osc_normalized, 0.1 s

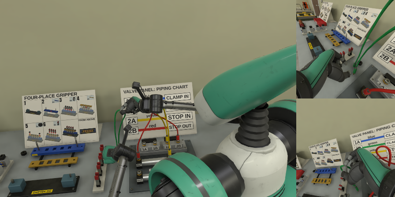R 610 76 1156, 53 66 -53, 78 -63 0, 0, tips 18 36 107, 19 51 109, 7 44 66, -10 42 58, -22 40 53. L 566 136 968, 42 -49 -77, -75 -66 0, 11, tips 15 -29 124, 16 -65 125, 6 -43 74, -10 -40 67, -22 -40 59. Base. Camera -236 436 1673, 76 -46 -45, -54 -84 -6

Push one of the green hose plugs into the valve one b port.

[0.000, 0.000, 0.000, 0.000, 0.000, 0.000, 1.00, 0.000, 0.000, 0.000, 0.000, 0.000, 0.000, 0.000, 0.000, 0.000, 0.000, 0.000, 0.000, 0.000, 0.000, 0.000, 0.000, 0.000, 0.000, 0.000, 0.000, 0.000, 0.78, 0.000, 0.000, 0.000, 0.000, 0.000, 0.000, 0.000, 0.000, 0.000, 0.000, 0.000, 0.000, 0.000, 0.000, 0.000, 0.000, 0.000, 0.000]
